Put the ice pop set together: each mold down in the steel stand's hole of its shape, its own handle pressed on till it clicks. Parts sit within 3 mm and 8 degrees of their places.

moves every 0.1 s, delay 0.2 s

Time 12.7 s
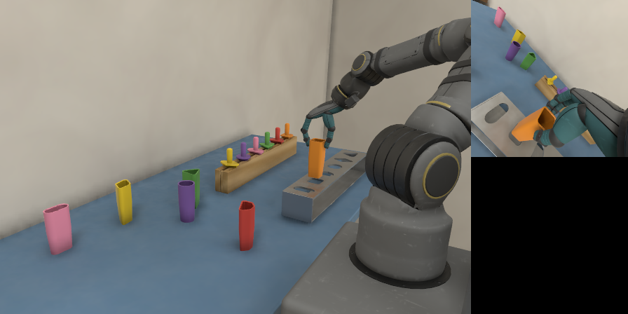C518 R551572505500600501416499553031t513516605i520559605m506560605e605505424

Rt501512497m500495498
Rt501512498i499494499
Rm500494498
Rt501513497
R498499500t501514497i500493498
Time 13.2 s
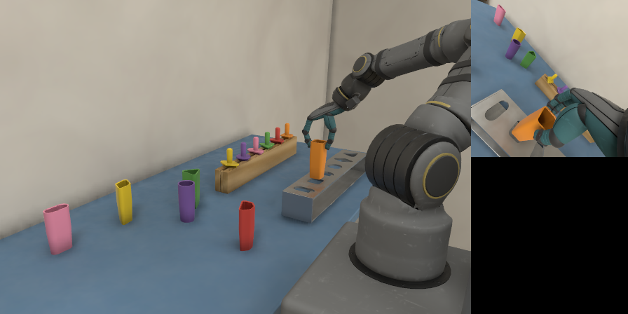C518 R552573505500600501416500554031t513517604i520560605m506560605e605505424

hold
hold
R498502500501500500500i499493499
R498505499
R498510499
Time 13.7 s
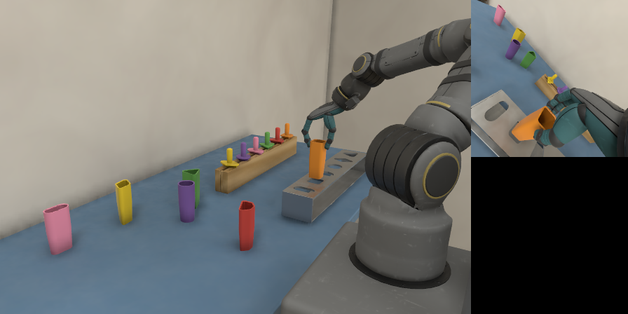C518 R552573505500600501416500554030t513517604i520560605m505560605e605505424

R499516499
R498522500
R498526500
R498529501t501512498
R499529500
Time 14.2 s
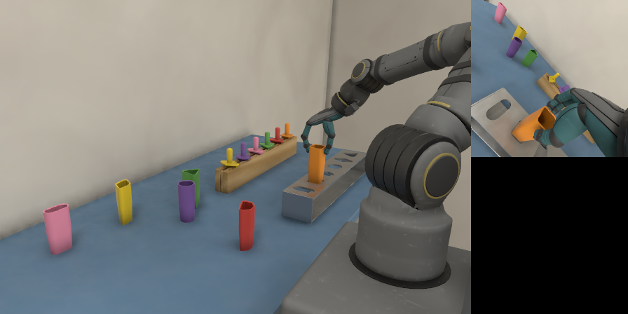C518 R551577505500600502416499554031t513517604i520560605m505560605e605506425

R499526500
R499522500i499494499
R499516501t501512498m500495499
R499511501t500509499i500496499m500496499
R500506501t500503500i500498500m500499500
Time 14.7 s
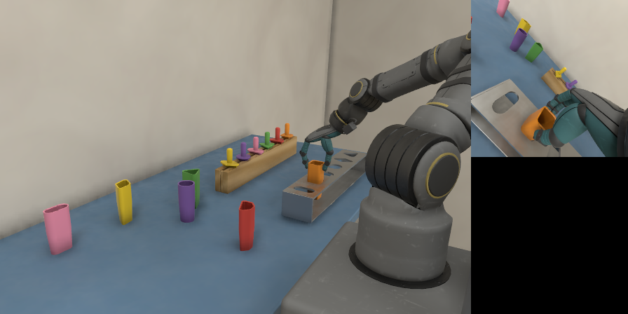C518 R551588505500600502416499554031t513517604i520560605m505560605e606510428

Rt500499500i500501500m500501500
R499501500t500499500
R499500500t500498500i500502500m500502500
Rt500498500i500503500m500503500
Rt500495500i500506500m500506500
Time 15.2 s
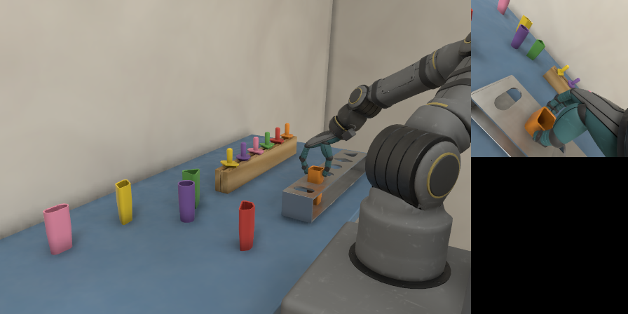C518 R551591505500600502416499554034t513515605i520561606m506561605e607511430

Ri500507500m500507500
hold
Rt500499500
hold
hold
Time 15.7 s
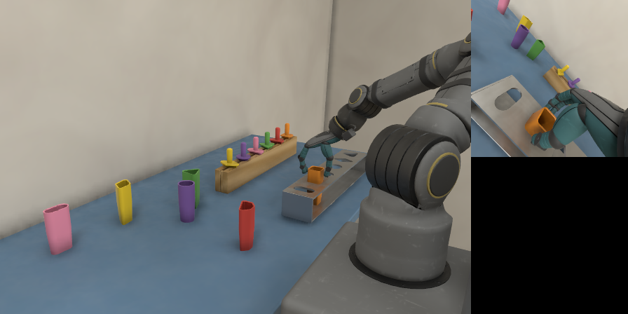C518 R551591505500600502416499554046t512510605i520568606m506568606e607511430

hold
R497486500t500497500i500503500m500503500
R492473498
R475466495
R457470490500499500500
R441479488500498500500
R433486487
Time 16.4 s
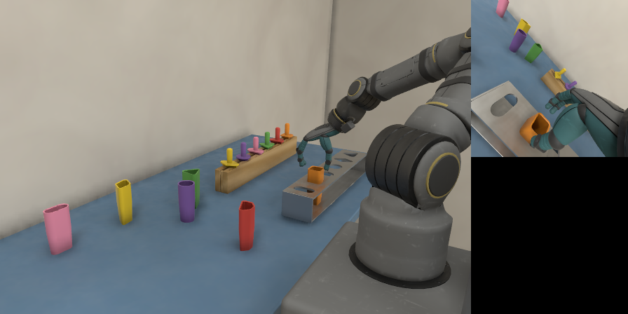C518 R549585505500600502416499554052t512507605i520571606m506571605e605508428

R429493487500498500500
R427498487500498500500
R426501487
R427501486500498501500
R427500484500498501500
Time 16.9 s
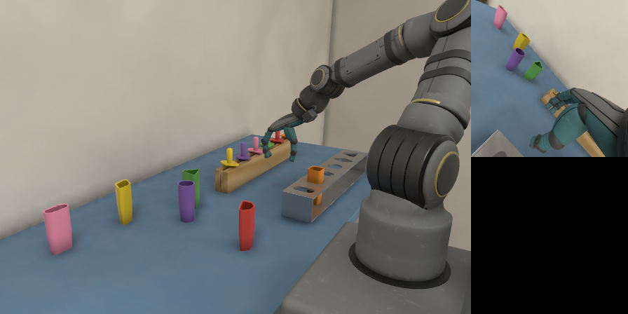C518 R524579500500600502414499552052t512507605i520572606m506572605e592500431

R428498483500498500500
R427498483500498500500
R427498484500498500500e453502511
R428499484500498500500
R429500485500498501500
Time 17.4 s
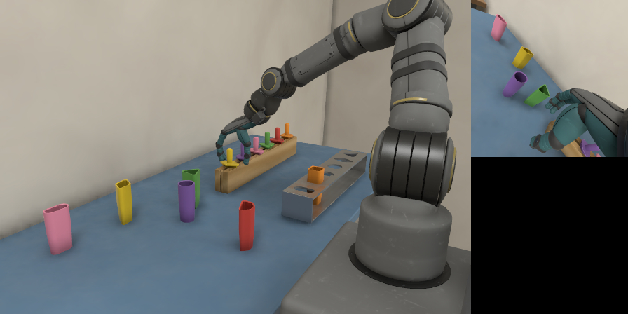C518 R496579494500600501413500550052t512507605i520572606m506572605e573498437

R429501485500498501500
R429501486501498501500
R429500486501498500500
R429501485501498500500
R429502484500498500500
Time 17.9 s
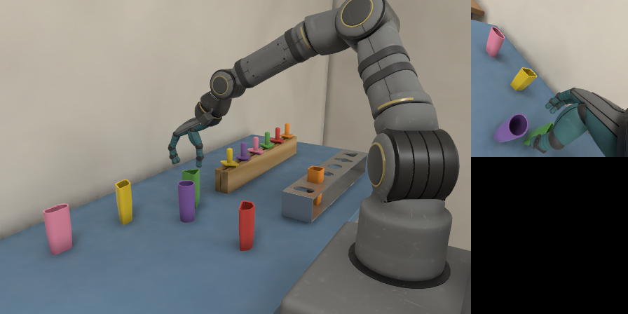C518 R468579488500600500412500547052t512507605i520572606m506572605e554501441

R431505484500498500500
R441508486
R454510490
R472508494501499501500
hold
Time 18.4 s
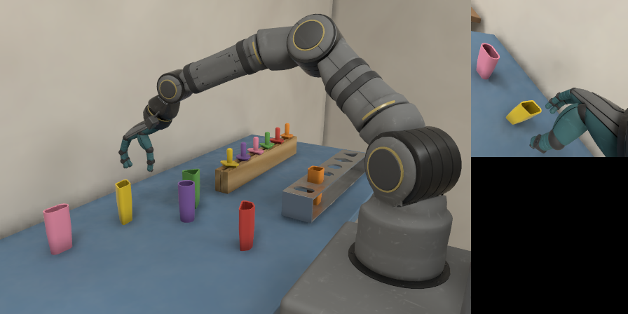C518 R441580482500600500411500545052t512507605i520572606m506572605e534511441

hold
hold
hold
hold
hold
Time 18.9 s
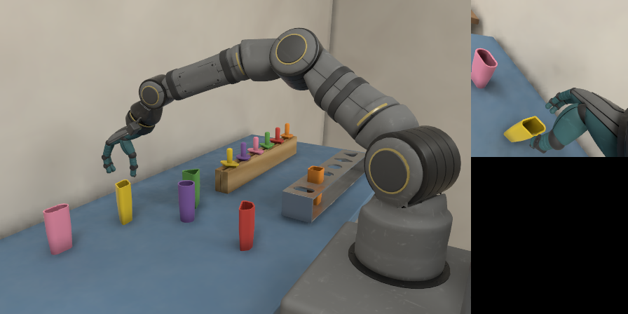C518 R434582480500600501410499544052t512507605i520572606m506572605e528516441

hold
R501499501
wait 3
R501504501
R501510501
R501520501
R500526502t500502500i500498500m500497500
R500526502t500508500i500492500m500491500
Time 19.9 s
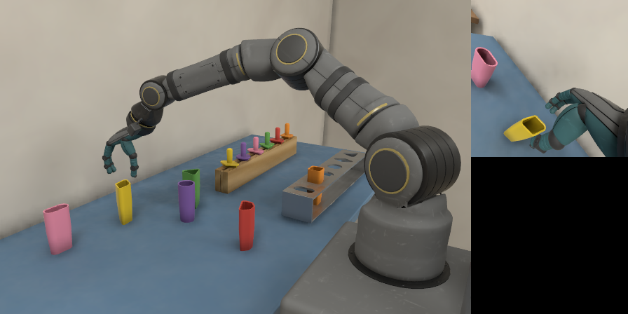C518 R434583481500600501410499544052t512507605i520572606m506572605e528516441

R500520501t500511500i500489500m500488500
R500513500t500511500i500489500m500492500
Rt500504500i500494500m500494500
Rt500504500i500497500
Rt501509498i499495499m500495498
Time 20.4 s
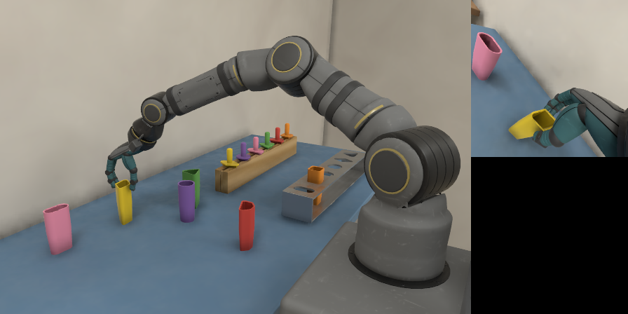C518 R434592481500600501410499544033t512516605i520562606m506561606e527519442

Rt502520495i499491498m499491497
Rt502522493i499489497m499490496
Rt502518495i499491498m499492497
Rt501515496i499492498
R501492501500501500500t501512497i499493498m500494498
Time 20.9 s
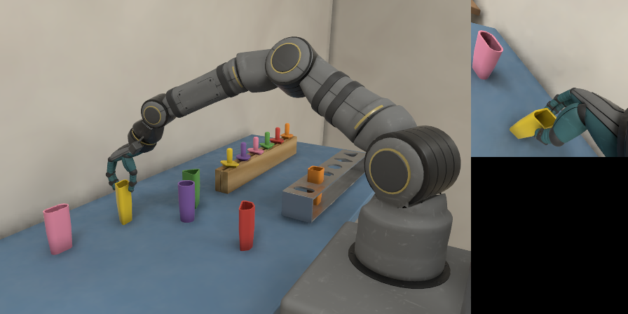C518 R434592481500600501410499544028t513519604i520559605m505559605e527519442

R501477502500502500500t501512497i500494498
R504459504500506500500t501511498m500495499
R508442506500510500500t501513498
R519436509500515500500t501515497i499493499m500494498e516468486
R531436513500519500500m500493498
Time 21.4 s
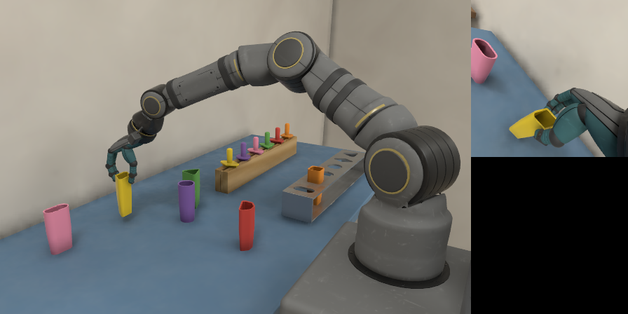C518 R435583482500600501413499548029t513518604i520559605m505559605e528515440

R544446518500522500500t501516496i499491499m500492498
R554460523500525500500t501515497
R560476527500526500500t501514497i499492498m499493498
R564490529500527499500t501512497i499494498m499494498
R565498529499526499500t501510498i499495499m499495499
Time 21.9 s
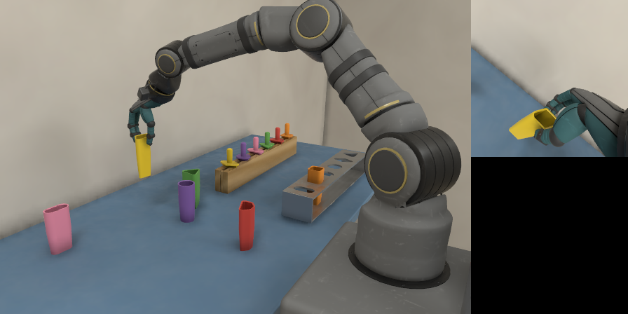C518 R448564488499600502428499569029t512518605i520559606m506559605e536504434

R565500530500526499500t501509498m500496499
R565501530500526500500t501510498m500495499
R565500531500527500500
R565501530500527500500
R565502530500526499500
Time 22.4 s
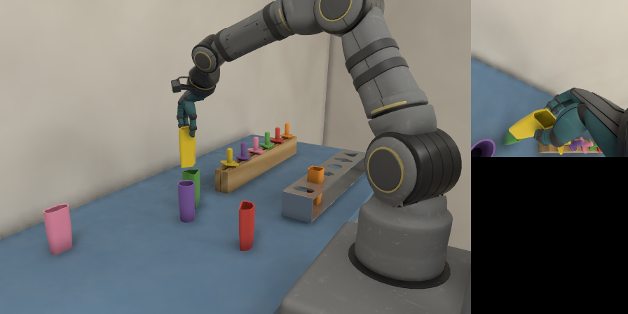C518 R474563500500600501456499590029t512517604i520559606m505559606e545495428

R565502530500526499500
R565502530500526499500
R566502530500526500500
R566501529500526500500t500509499i500495499e510500505
R567501529500527500500e510501507
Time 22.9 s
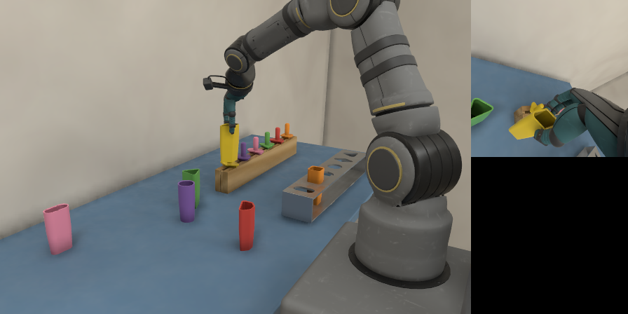C518 R499564511501600501491499600029t512517604i520559606m505559606e549492425

R567501528500527499500m500496499e509503510
R567502529500527499500t501509498i499496499
R566502530500526499500t501508498
R566503531500526499500t501506499i499497499m500497499
R565502531500526500500t500507499
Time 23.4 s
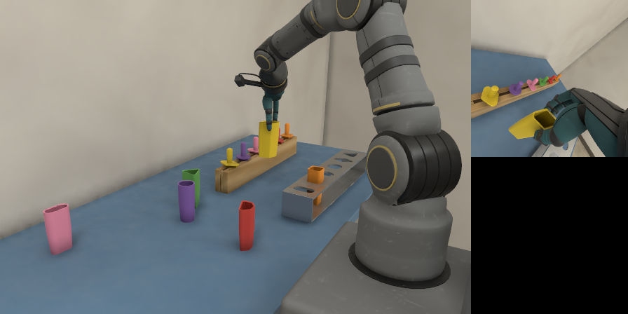C518 R526564523501600501527499596030t512517605i520559606m505559606e553493428

R564502530500526500500t501511498i500495499m500495498
R564501530500526500500t501513497i500494499
R564501531500526499500t501514497m500494498
R564502532501526499500
R564505531501526499500
